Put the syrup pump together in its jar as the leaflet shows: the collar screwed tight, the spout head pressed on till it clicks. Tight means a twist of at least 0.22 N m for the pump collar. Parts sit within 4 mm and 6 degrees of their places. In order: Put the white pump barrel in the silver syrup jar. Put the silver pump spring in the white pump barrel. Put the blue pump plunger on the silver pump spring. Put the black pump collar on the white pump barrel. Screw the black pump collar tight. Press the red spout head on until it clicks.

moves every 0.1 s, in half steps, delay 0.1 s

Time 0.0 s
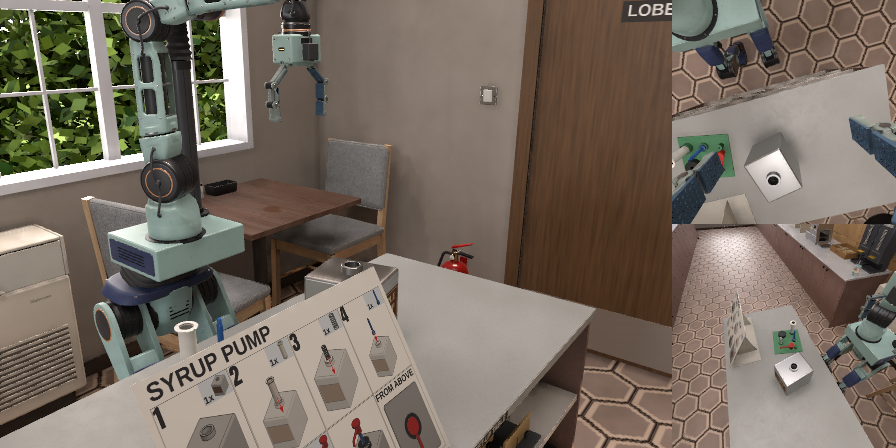C517 R479537578501600500564499577138e394483593

hold
R500496500
R500484500e500484500
R500468500e500466500
R500454500e500456500
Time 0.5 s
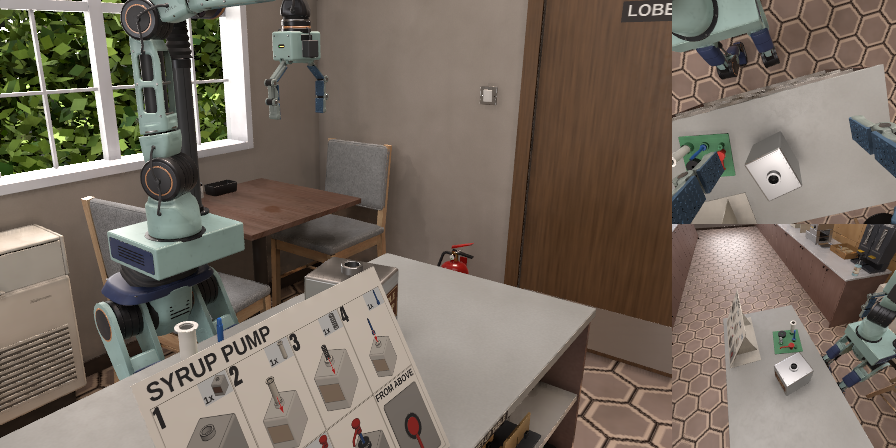C517 R479534578501600500564499577138e394482593

R500446500e502456500
R500452500e502458500
R500458500e500458500
R500460500e500458500
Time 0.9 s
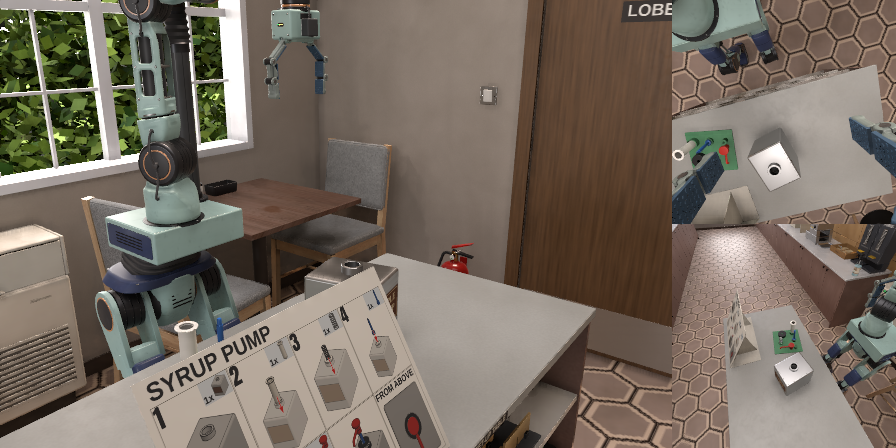C517 R479522578501600500564499577138e394470593

R500458500e500458500
R500460500e500460500
R500464500e500460500
R500472500e498460500
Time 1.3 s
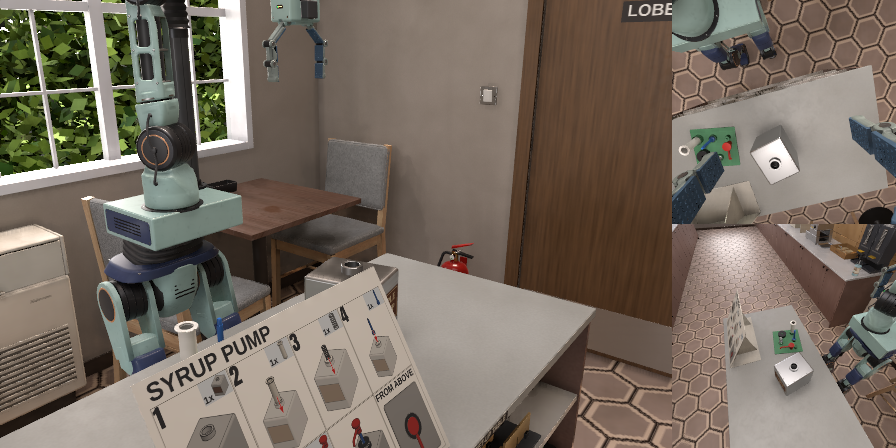C517 R479514578501600500564499577138e394463593

R500486500
hold
hold
hold
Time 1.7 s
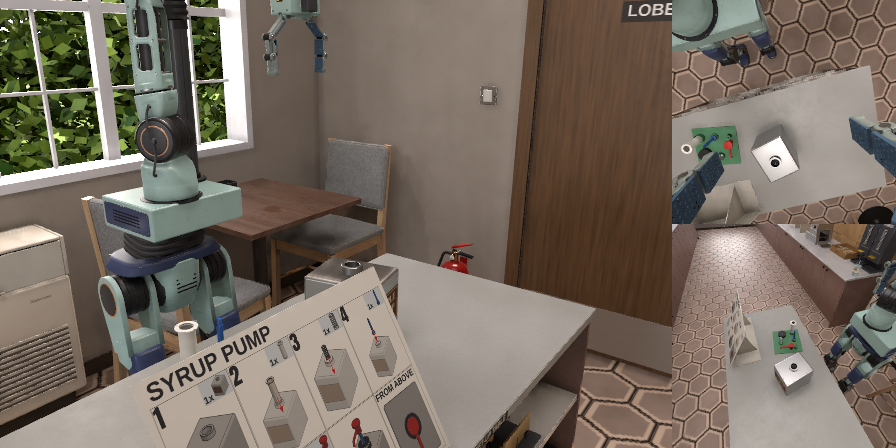C517 R479512578501600500564499577138e394458593

hold
R504504480500508498500
R509510463501516494500
R510514451501522492500
R510514449501522492500
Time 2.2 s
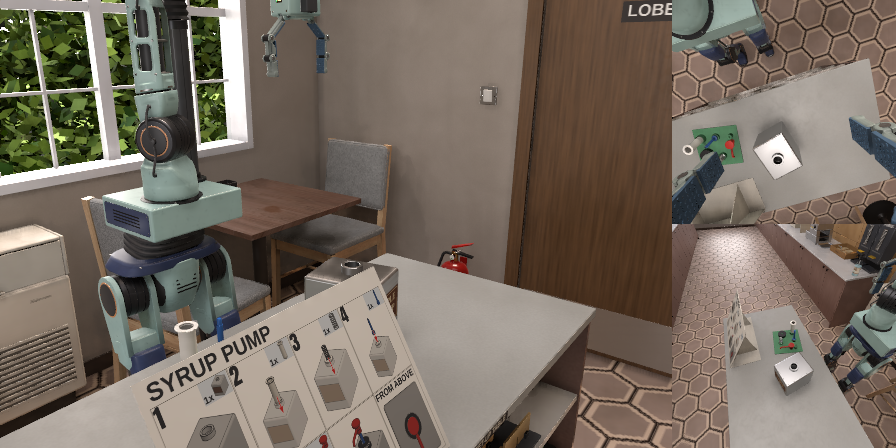C517 R480513573504600500570497571138e394458593

R513516447501524492500
R515518445501526492500
R513518441501526492500
R514518439501526490500
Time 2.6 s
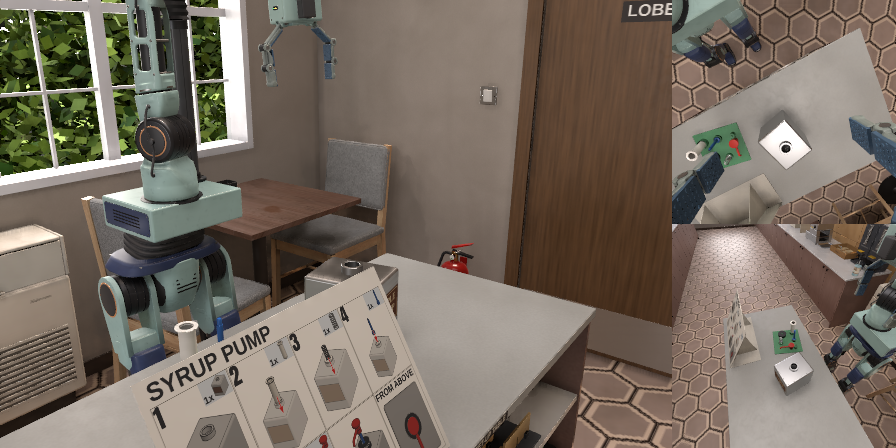C517 R483517561509600500582492557138e396458592

R516520437501528490500
R516520434501530490500
R517522432501530490500
R517522432501530490500
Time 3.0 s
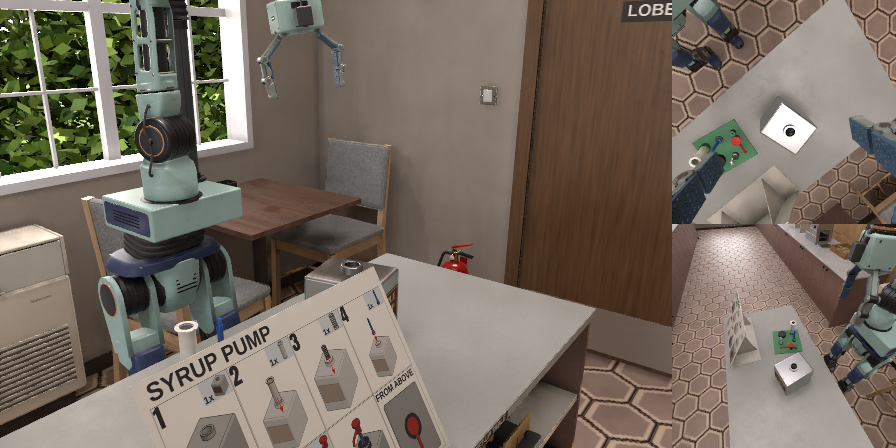C517 R486521547516599499591485538138e400458590

R517522428499532490500
R519520426500534488500
R517520426501534488500
R515520425501534488500
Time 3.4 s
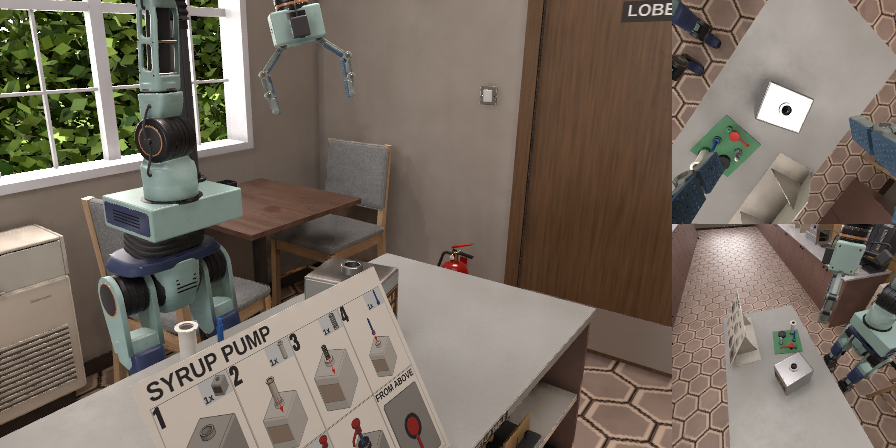C517 R490526533522597496596479517138e404458587

R518522424500534488500
R520524420500536488500
R520524420501536488500
R518524420501534488500
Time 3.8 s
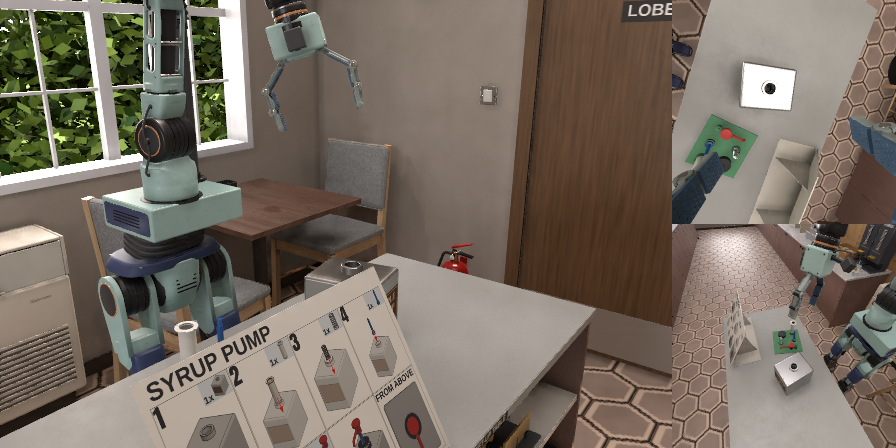C517 R494531517529595491595471491138e410459582

R518522418500534488500
R520522418500536488500
R520524418501536488500
R518524420501536488500
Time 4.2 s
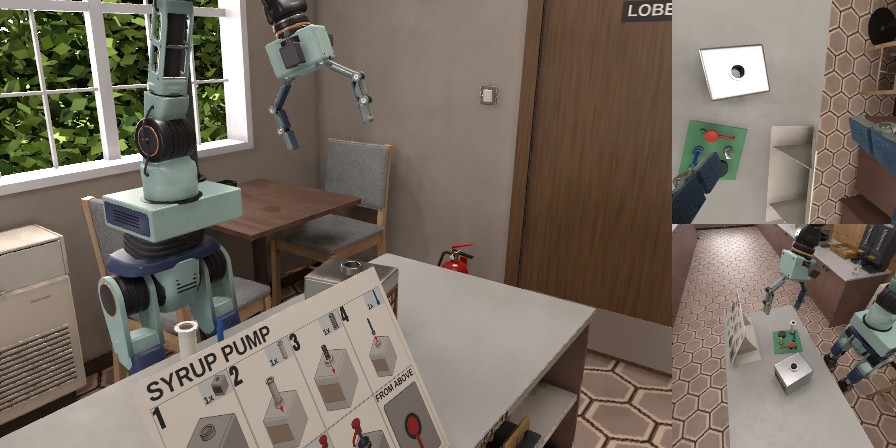C517 R498536499533593484586463466138e418462575

R516526417500536488500
R516526417500536488500
R516524419500536488500
R516522423500536488500
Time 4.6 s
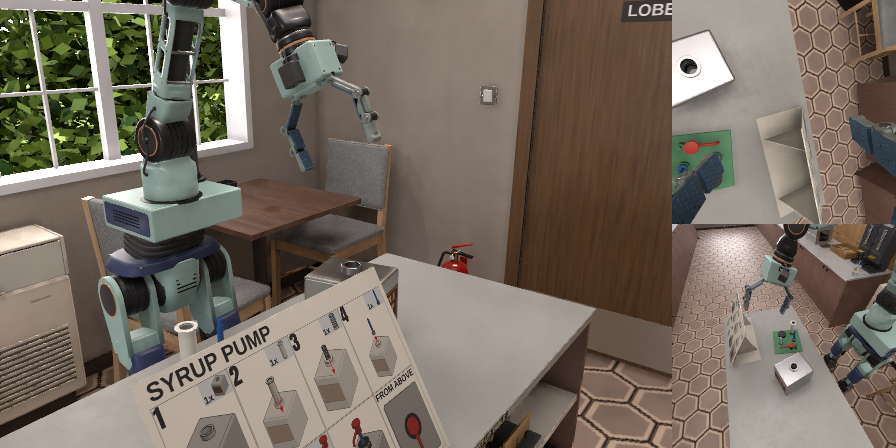C517 R502542481536590476571458443138e426466567

R517522426500534488500
R517522426501534488500
R516522423501534488500
R515522425500534488500
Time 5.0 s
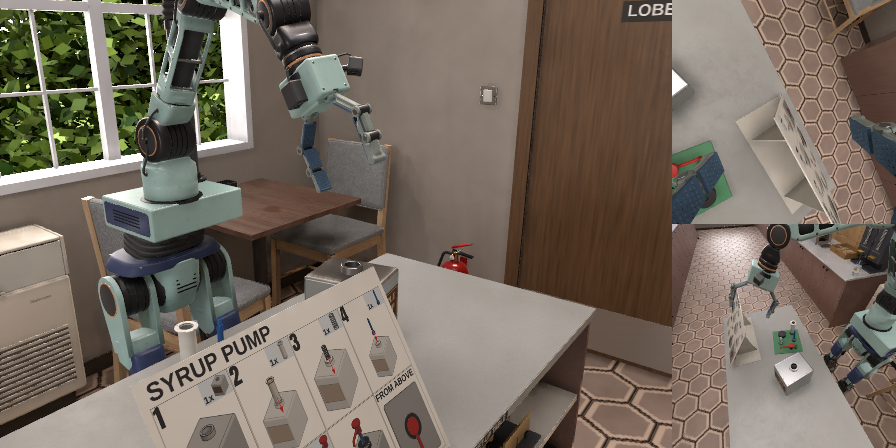C517 R506547462535588467547453425138e436474557

R517522428500532488500
R519520430499532490500
R519520432499530490500
R518520436499530490500
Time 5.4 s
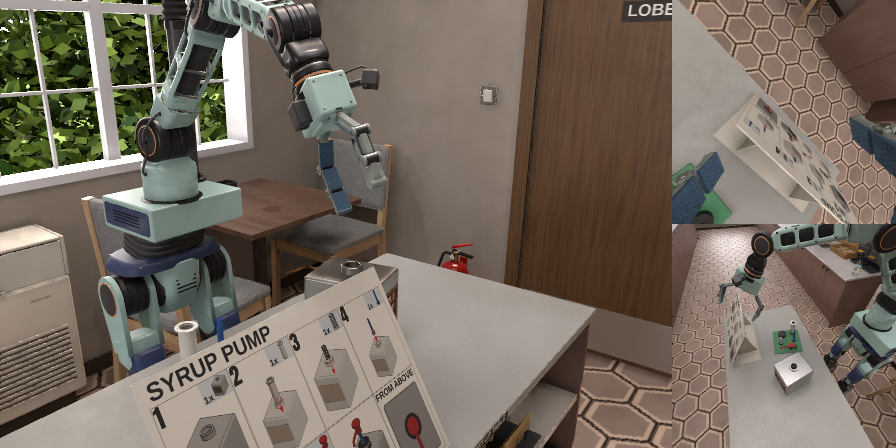C517 R509551448533586461526452416138e442481551

R514518437501530490500
R512518437501528490500
R514518437499526490500
R514518439499526492500
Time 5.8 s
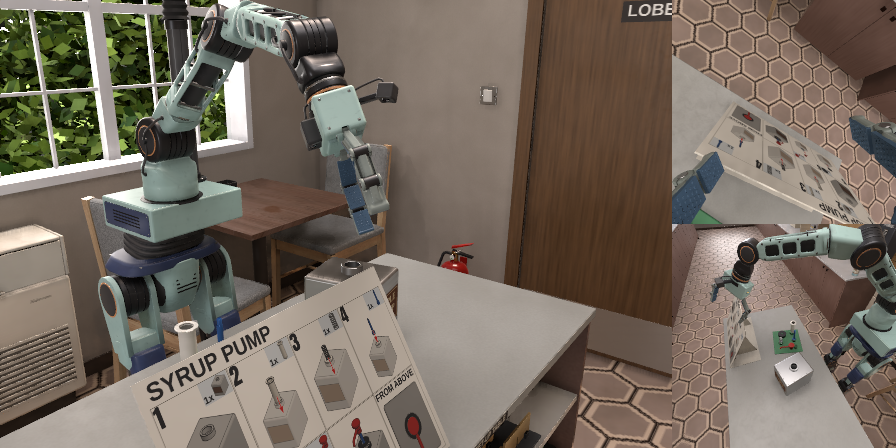C517 R513555434530584455504452412138e449492542

R513518443499524492500
R511518447499522492500
R510516451499522492500
R509514457499518494500
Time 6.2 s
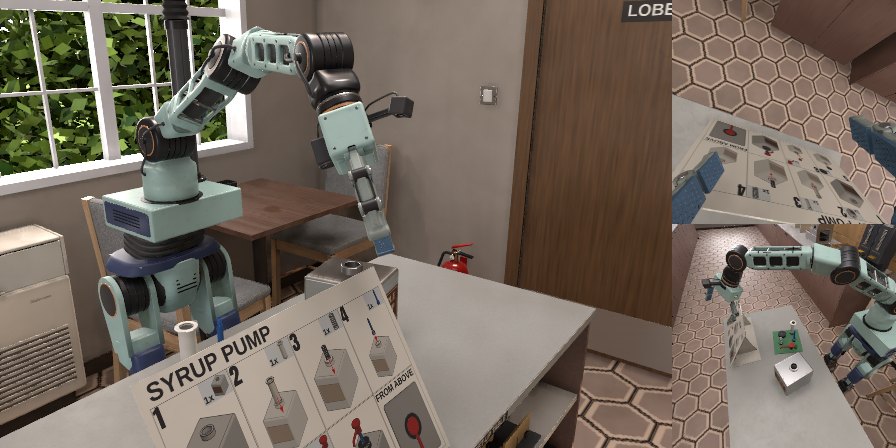C517 R515559422526583450485453413138e453507532

R507510475499510496500
hold
hold
hold
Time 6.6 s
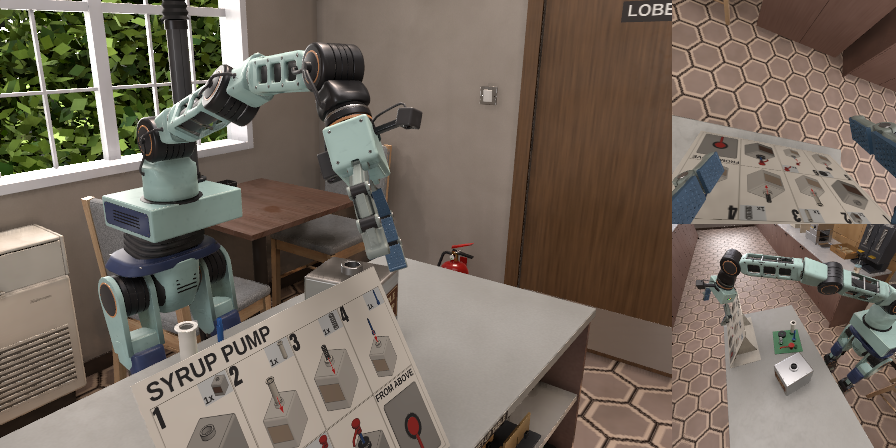C517 R517562417524582448475453415138e452518525

R500500498
hold
R495498505504498500500
R488498515508496501500
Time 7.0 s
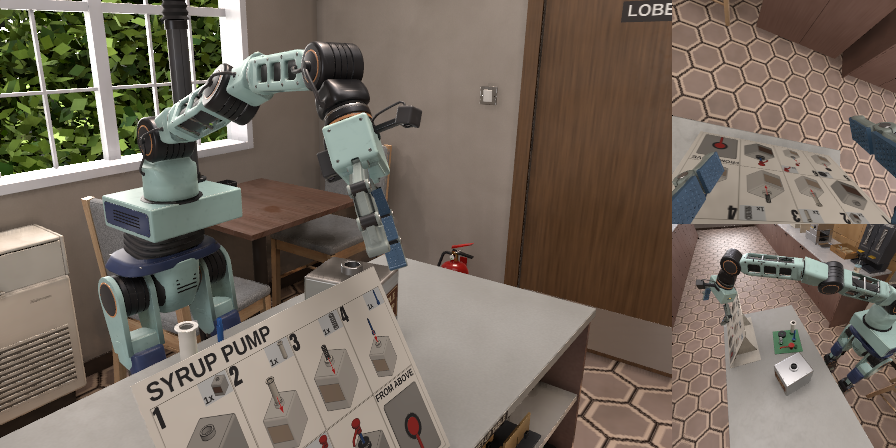C517 R517561417524582448476453415138e451518525

R481498524512494500500
R478494533516492500500
R473494537518492500500
R471496539520490501500
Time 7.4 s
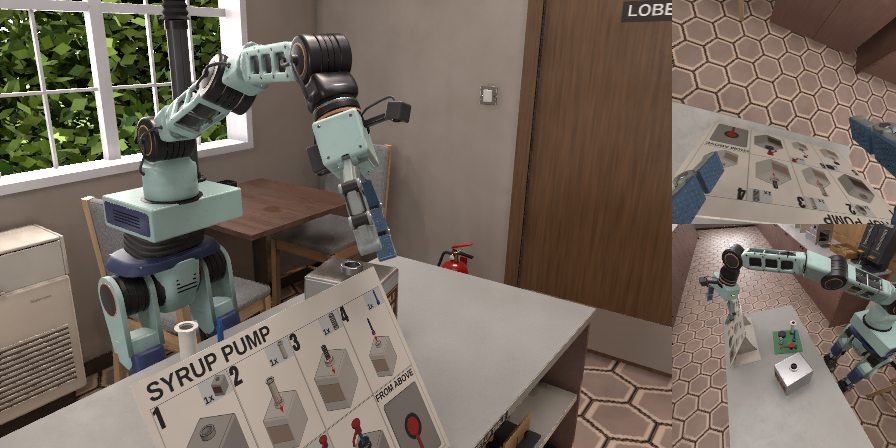C517 R513561421526586456479460411138e450513526

R471494541520490501500
R469494540520490501500
R471494535518490500500
R476496529516492500500
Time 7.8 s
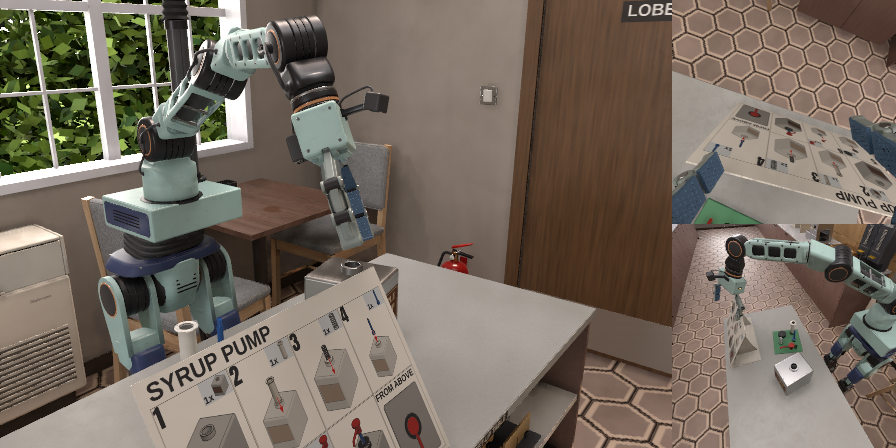C517 R507559430529591470486473405138e446506527

R485498520512496501500
R495500509506498501500
hold
hold
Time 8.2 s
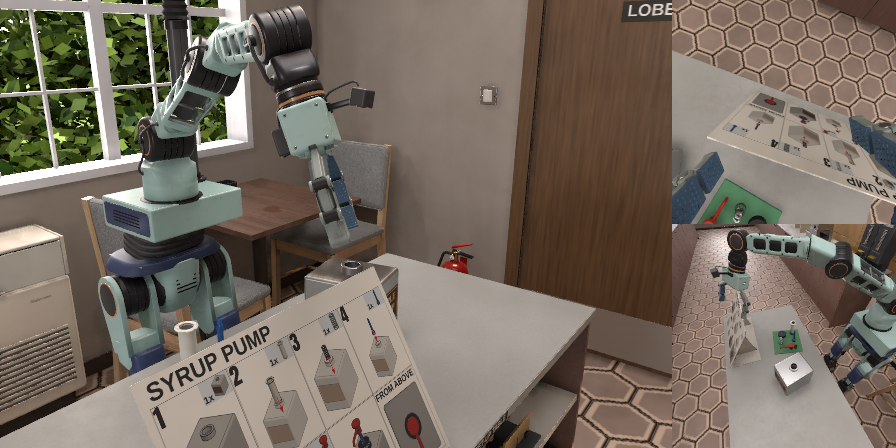C517 R504559434530593479490481402138e443505526

hold
R487502508500498502496
R471502519501494504489
R462500528501490506500
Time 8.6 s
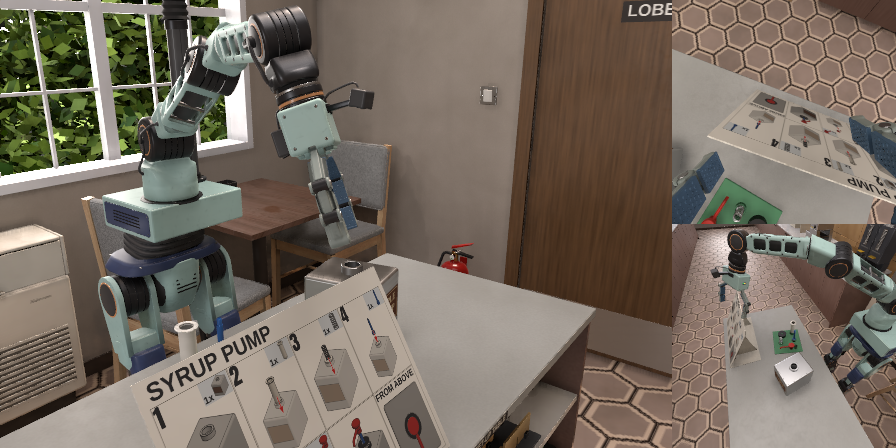C517 R503559435529593480491482402136e443504527

R456504531501490506492
R453508534503488506500
R449510538503488508488
R443514539503486510500
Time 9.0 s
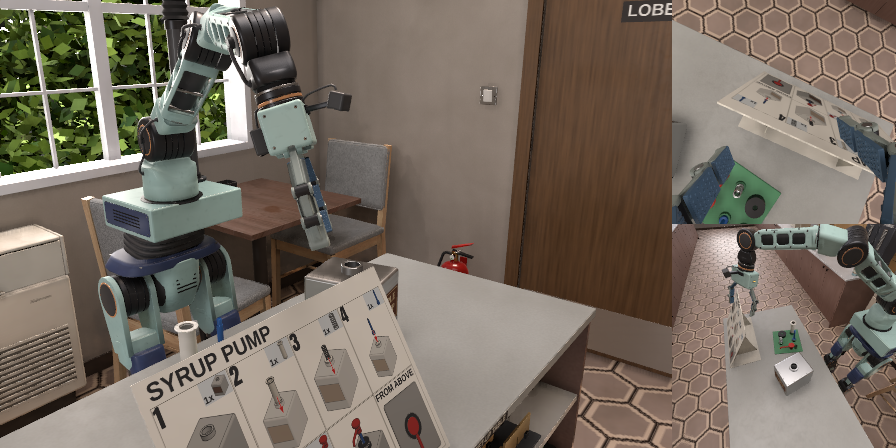C517 R493560441527595483500482402119e441493534

R440514543505484511486
R436516544505484511500e488464531
R432518544504484513485
R432522548504484513500
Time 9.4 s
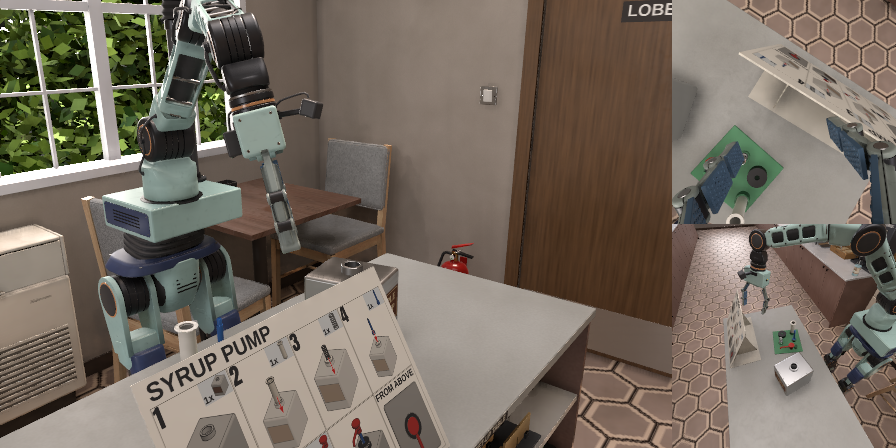C517 R478564451521597488513485402098e436482543

R430528546504482513484
R430532546504482513500
R428538545504482513484
R430540544504482513500
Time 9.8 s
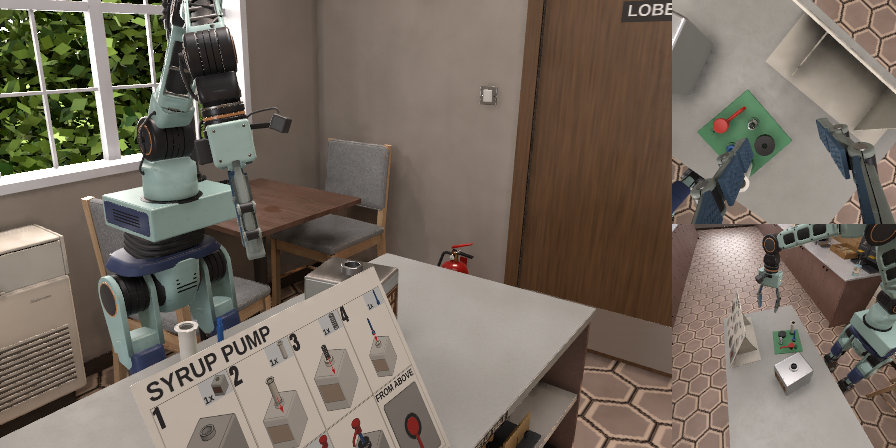C517 R465569460515599492526488404078e432477547

R434542540504484513489
R438544541504484513500
R442544541505482511500
R445542537505484511500
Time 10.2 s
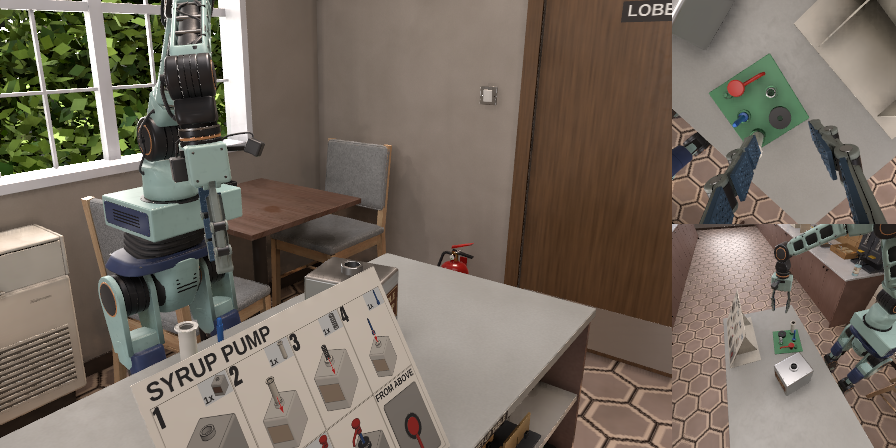C517 R449580471506600497541494409062e428473551

R450542532503486510500
R456544529503490508500
R461546525501494504500
R467544524
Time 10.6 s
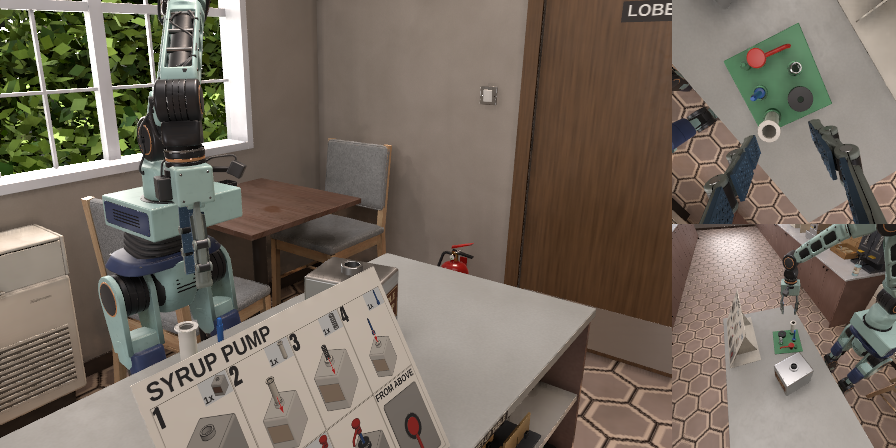C517 R439588477501600499549498413062e427472551

R471542523
R475536519
R480528514
R489514507
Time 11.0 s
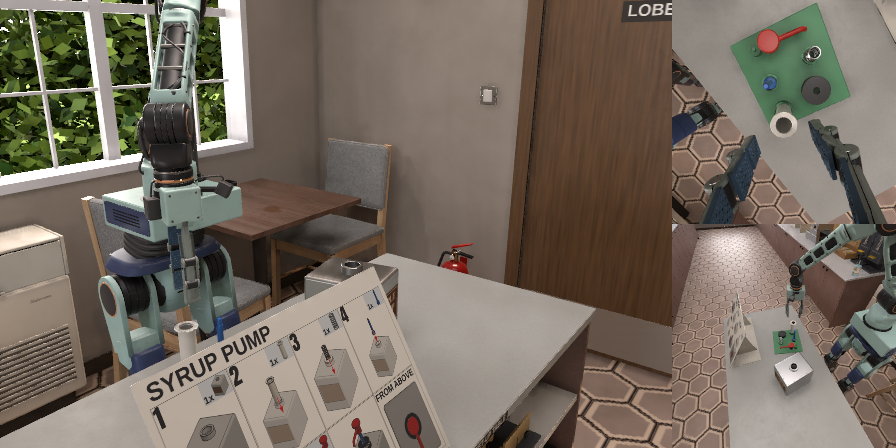C517 R432597481500600499550499413062e426472550

R496504501
hold
hold
R500508498
R501516494500500500503
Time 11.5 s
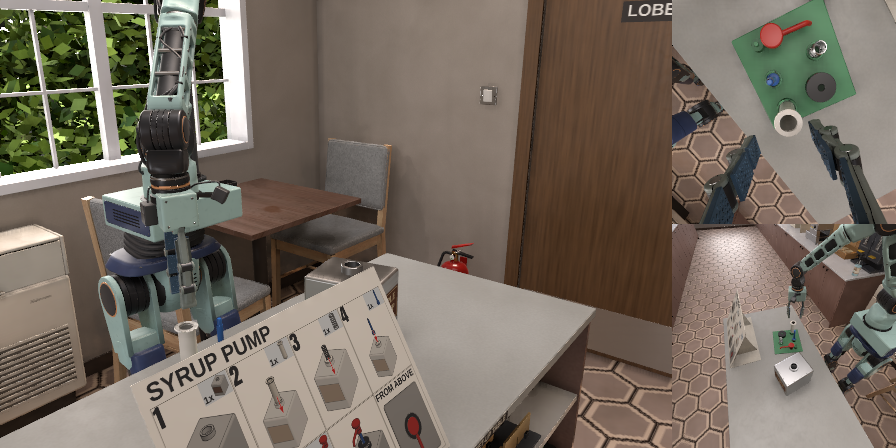C517 R431599482500600499550499413062e426473550

R501524492500500500503
R501530494500500500495
R502532496
R502532498500498500492
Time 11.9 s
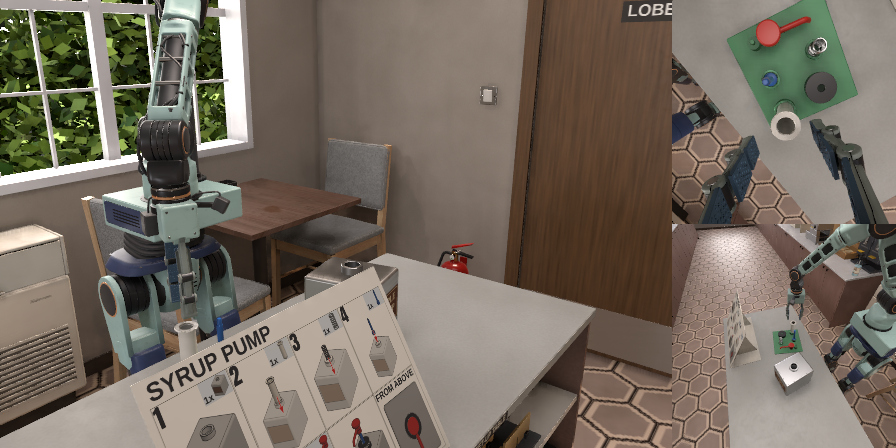C517 R431605481500600499550499413062e428476546

R502532500
R500530500
R500526500
R500520500
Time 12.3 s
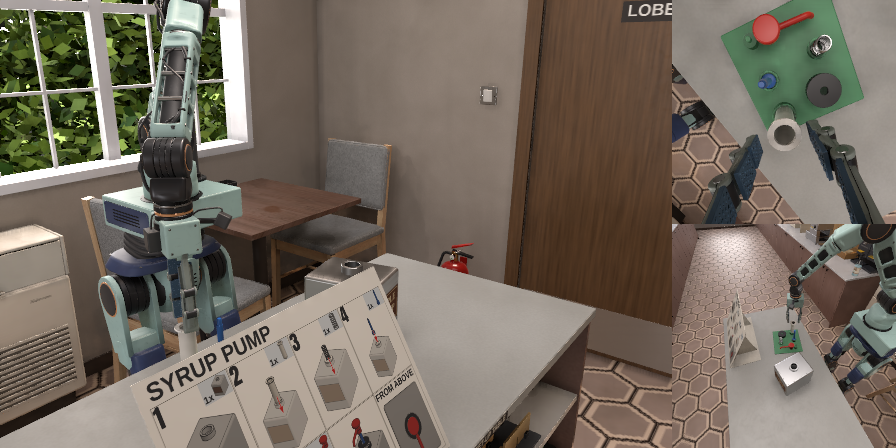C517 R431611481500600499550499414057e429478543

R500512502
hold
hold
hold
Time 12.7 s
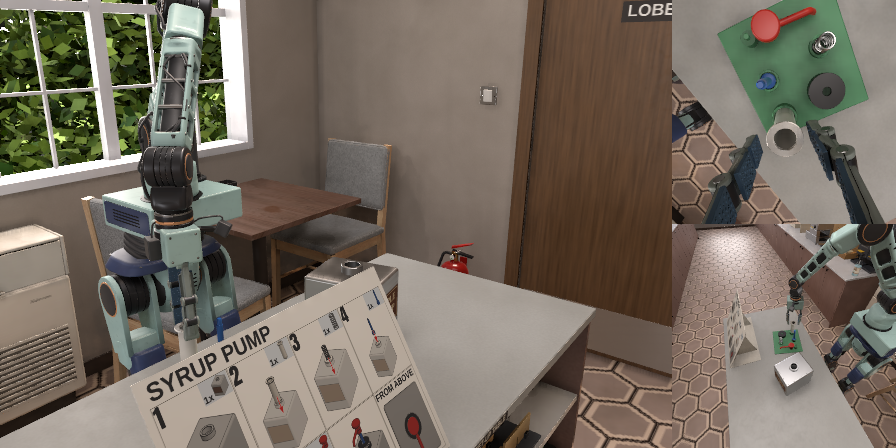C517 R431614481500600499550499414057e429479541

R502500498500500500492
R502502498500500500479
hold
R500500498
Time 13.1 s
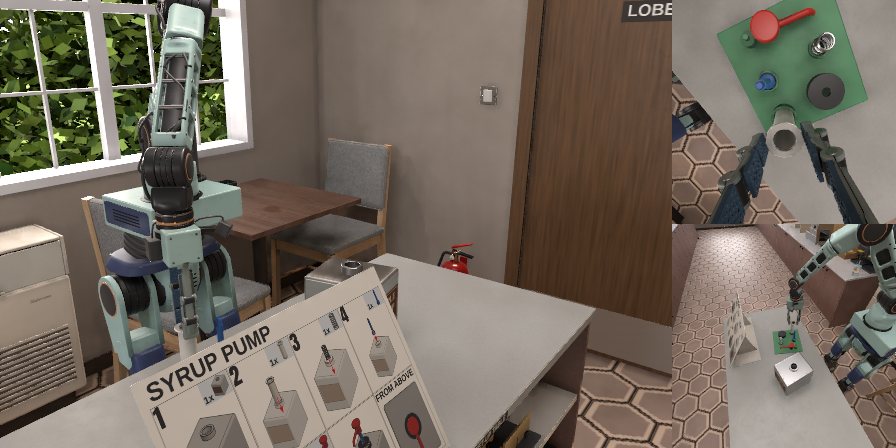C517 R432614481500600499550499414041e429480541

hold
hold
R500500500500500500494
hold
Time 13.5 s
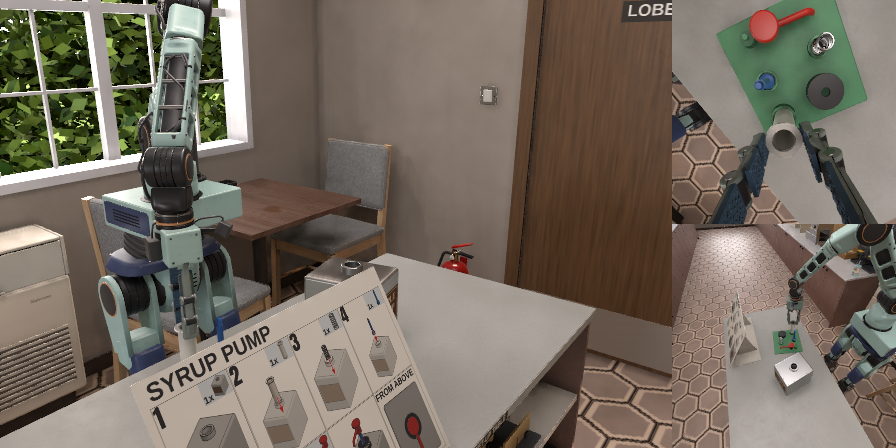C517 R432614481500600499550499414040e429480541

hold
R500492500
R500486500
R500478502
R500474502
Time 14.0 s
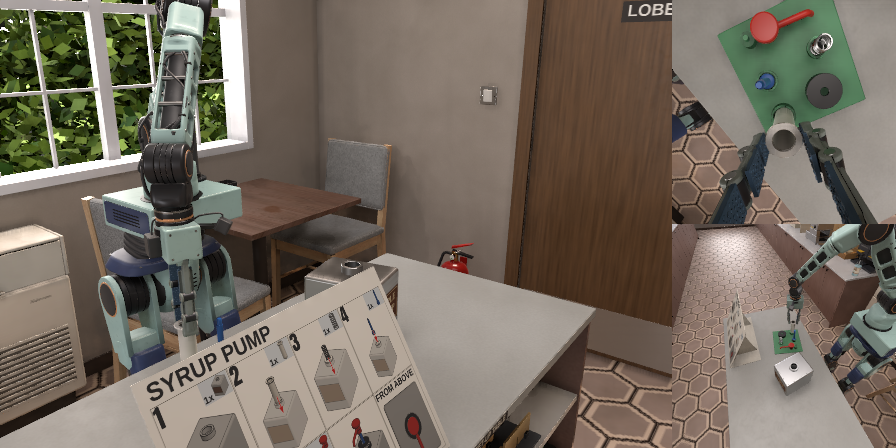C517 R432612481500600499550499414040e429479542

R500468500
R500462498
R500458500
R500454500
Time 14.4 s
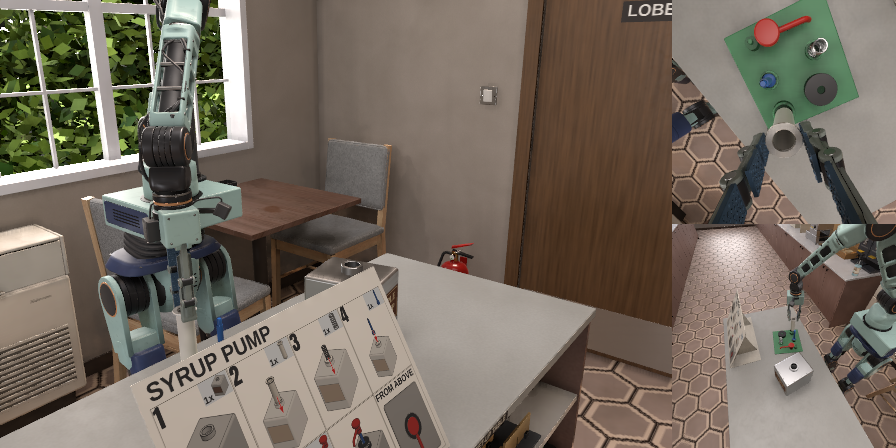C517 R432604481500600499550499414040e428476546

R500448500
R502444500
R502444500
R504444502
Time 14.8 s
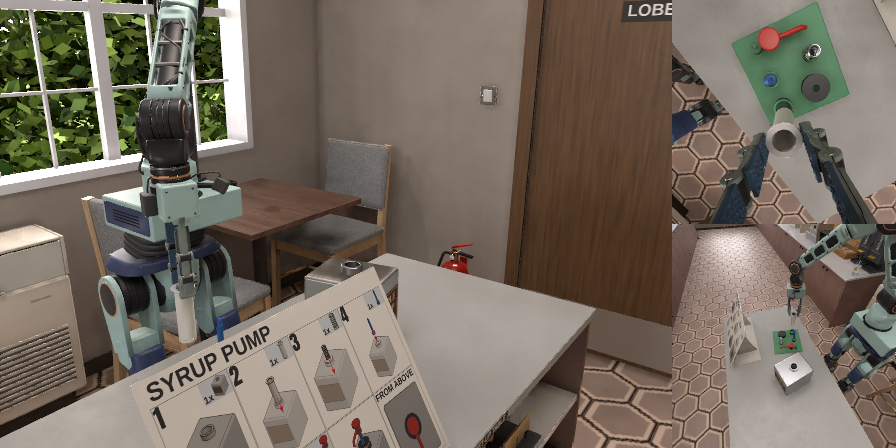C517 R432593481500600499550499414040e425472551

R509444505
R517446508
R531446514
R542446521
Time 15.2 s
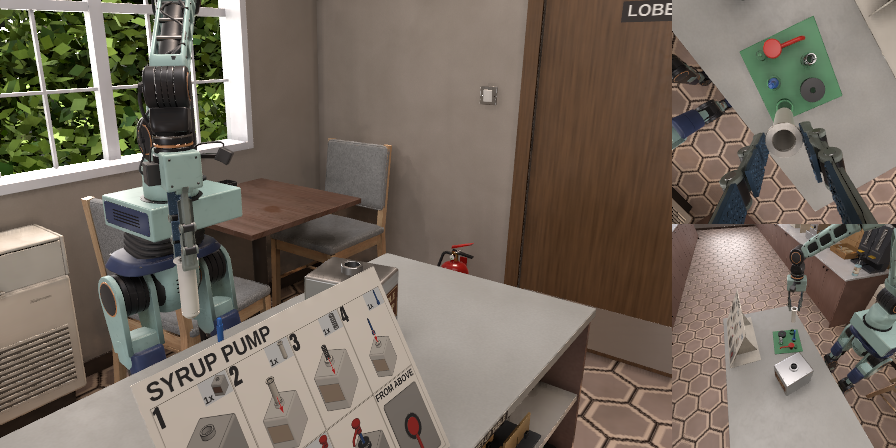C517 R435581482500600499550499414040e423468557

R551450529
R554460533
R557472531
R559482532
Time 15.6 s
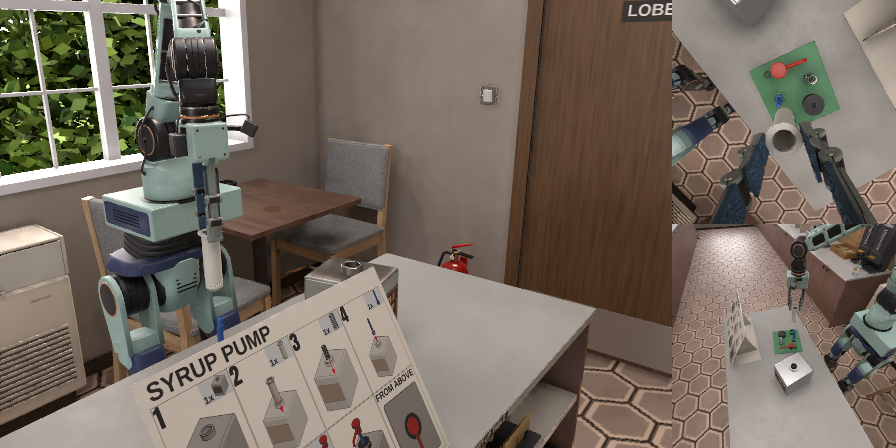C517 R447570489500600499550499414040e422465566

R561486532
R561488532
R562488534
R562490536
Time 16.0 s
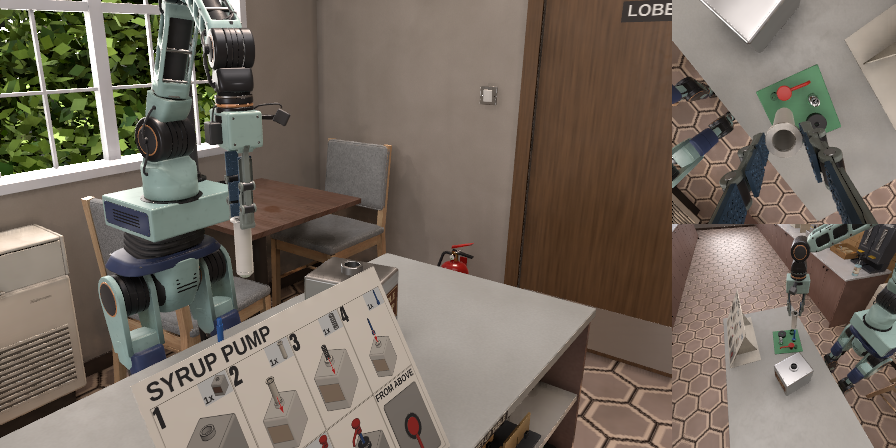C517 R459568496500600499550499414040e423464568

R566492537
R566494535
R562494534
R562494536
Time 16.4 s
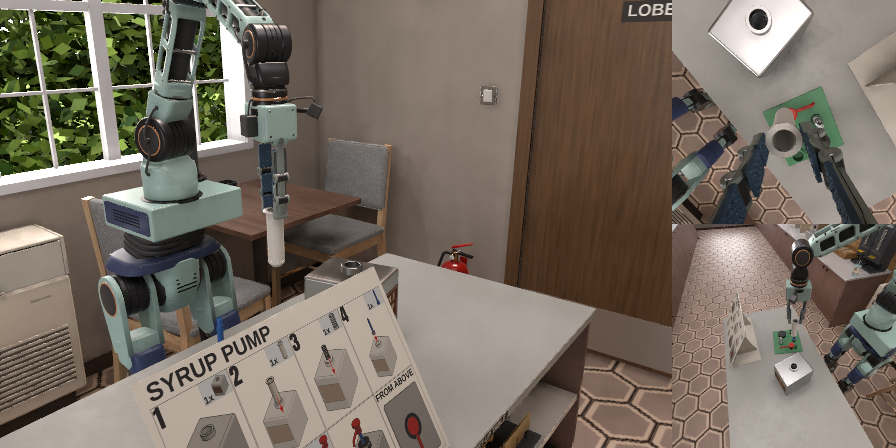C517 R475566504500600499550499414040e427465571

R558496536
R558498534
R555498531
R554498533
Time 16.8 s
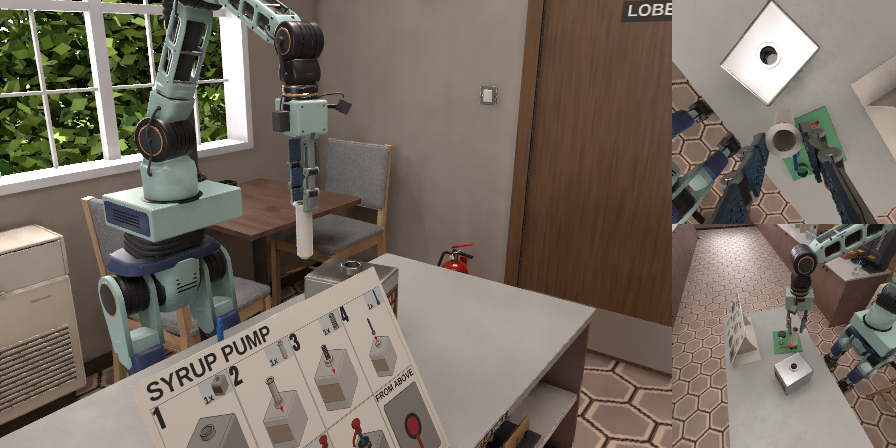C517 R486565511500600499550499414039e430466573

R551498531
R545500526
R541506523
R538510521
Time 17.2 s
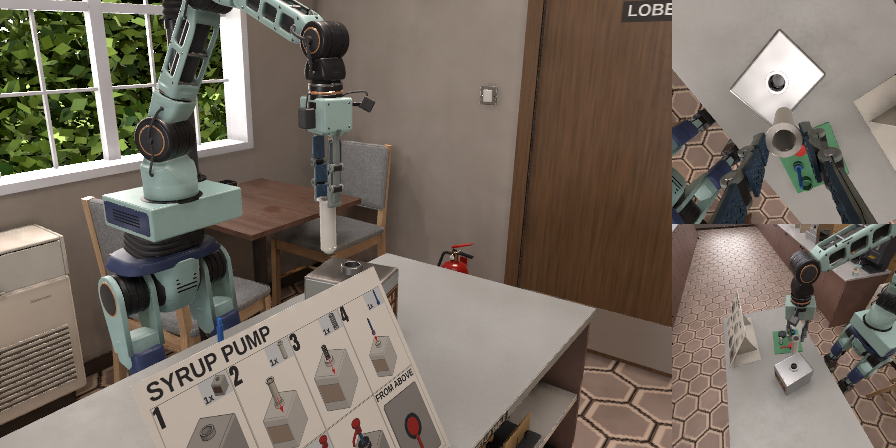C517 R496565517500600499550499414039e435467574

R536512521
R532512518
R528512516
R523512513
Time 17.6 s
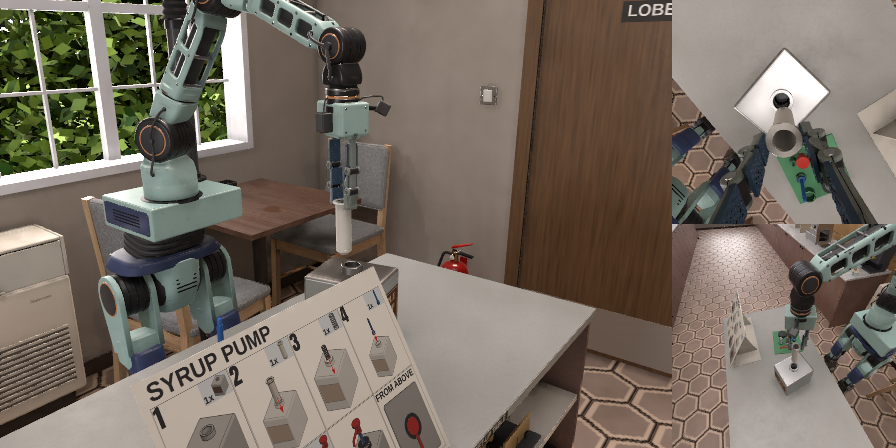C517 R504568522500600499550499414039e439469574

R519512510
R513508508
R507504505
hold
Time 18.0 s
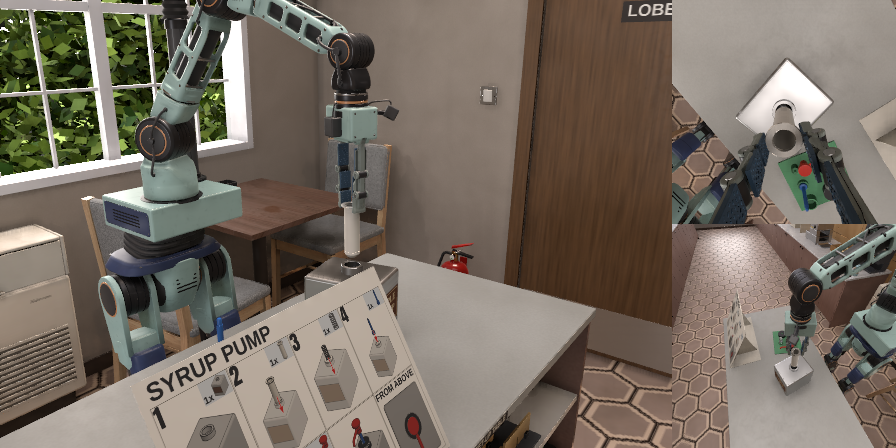C517 R507570524500600499550499414039e442471574

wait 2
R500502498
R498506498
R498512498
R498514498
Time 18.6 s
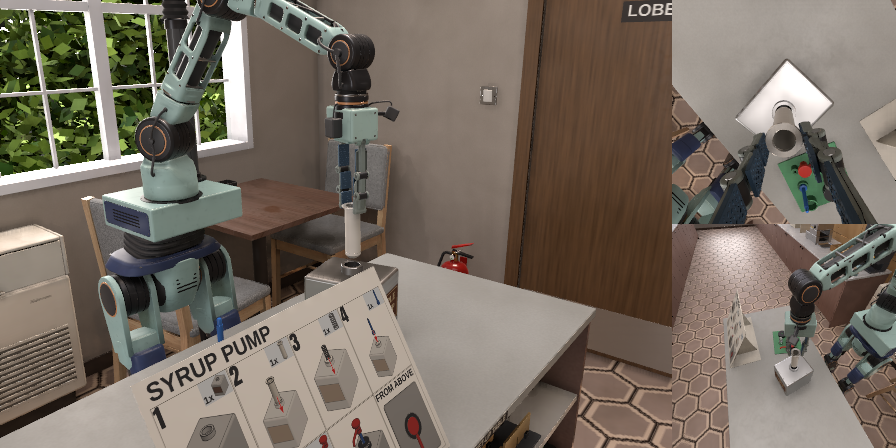C517 R507571523500600499550499414039e442471574

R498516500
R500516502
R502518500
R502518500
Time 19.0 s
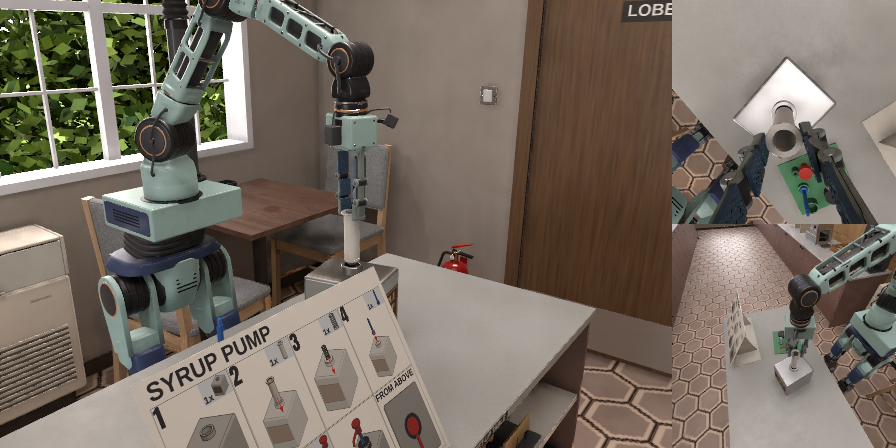C517 R507574523500600499550499414039e443472574

R498518500
R498518500
R498518500
R500516500
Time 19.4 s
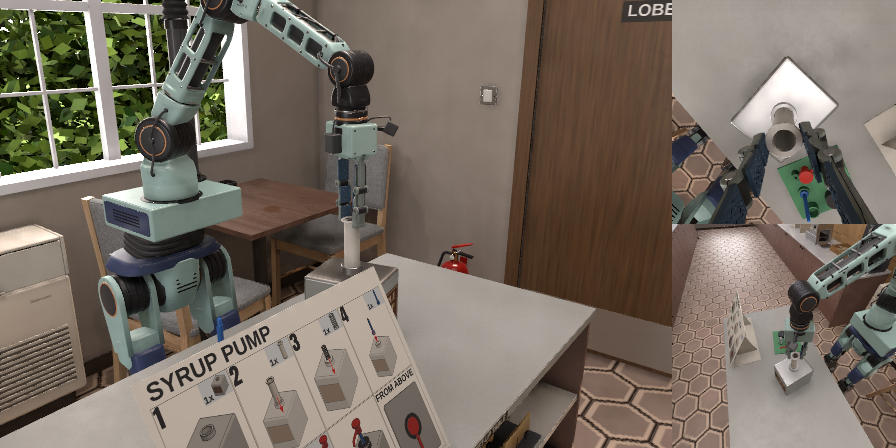C517 R507578523500600499550499414039e444472573

R500512500
R500508498
R500504500
R500502500
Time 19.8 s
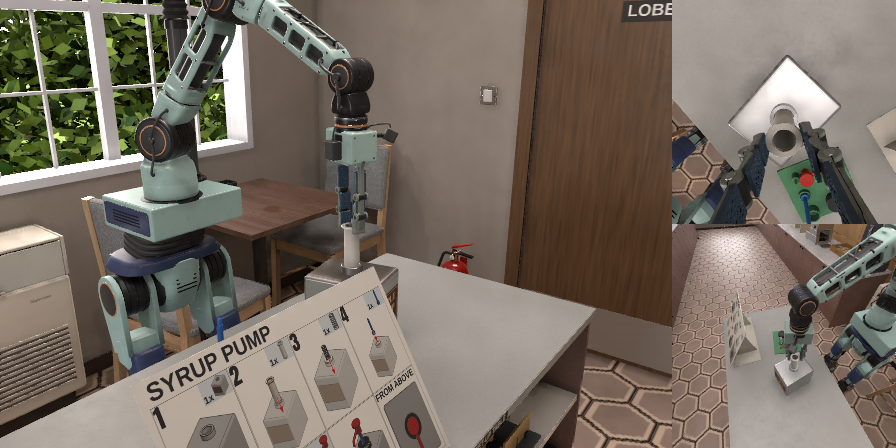C517 R507581523500600499550499414039e445473573

hold
hold
R500504500
R500508500
R498514502
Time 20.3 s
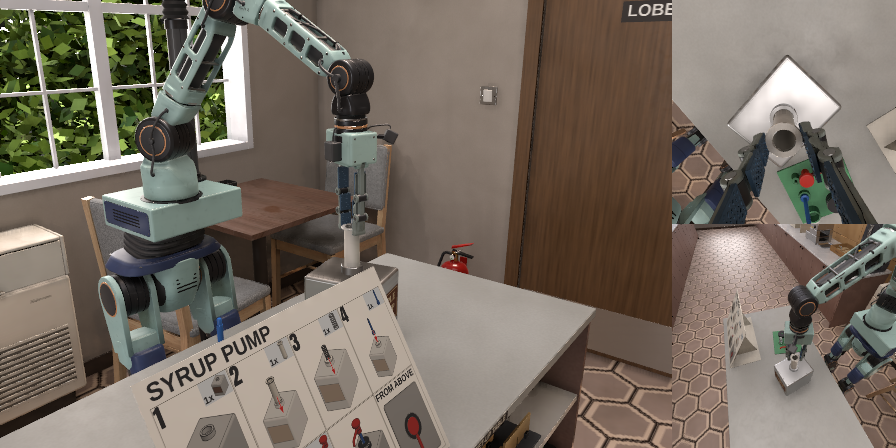C517 R507581523500600499550499414039e445473573

R498520502
R500526500
R500530500
R500534500
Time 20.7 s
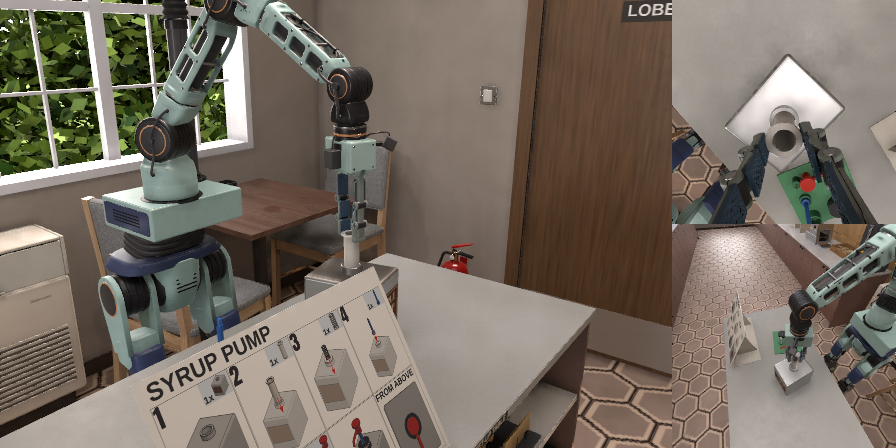C517 R507586524501600499550499414039e447474572

R500534500
R500534500
R500530500
R500526502
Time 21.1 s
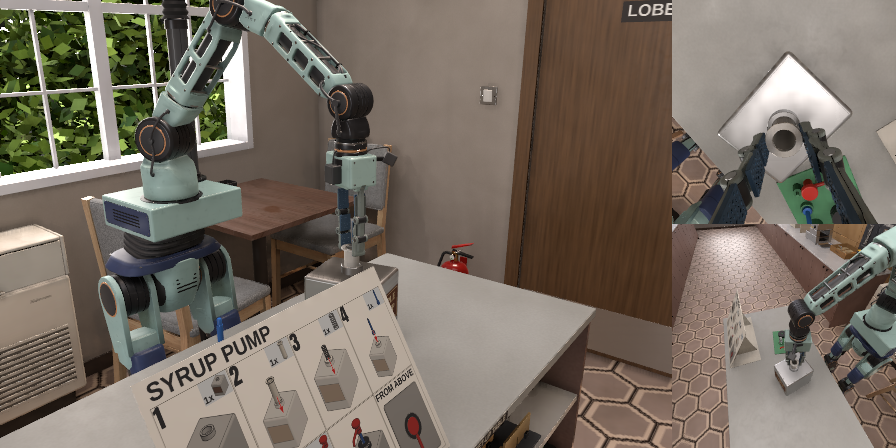C517 R507593524500600499550499414039e449476571

R498522502
R500518502
R500512500
R500506500
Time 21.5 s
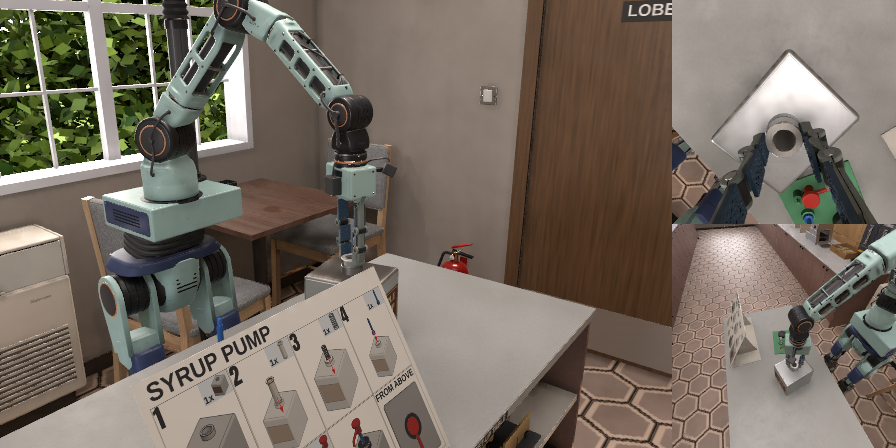C517 R507598524500600499550499414039e451478570

hold
hold
R498500500500500500515
R498500500500500500510
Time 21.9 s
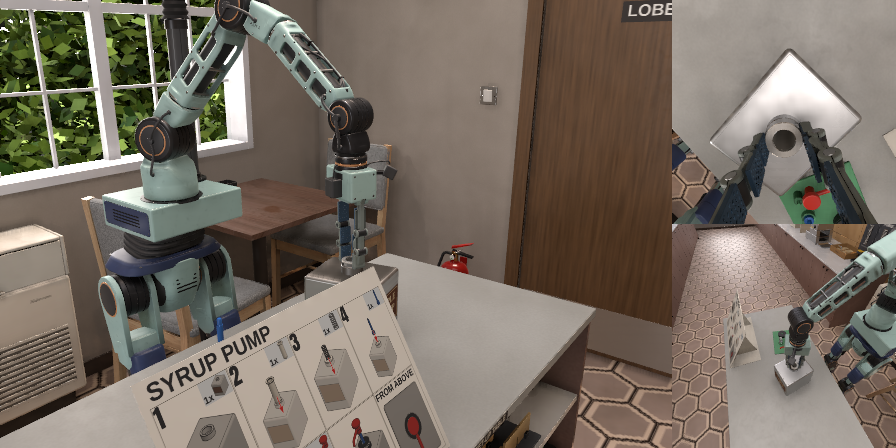C517 R507599524500600499550499414039e452479570

hold
hold
hold
hold
R500490500
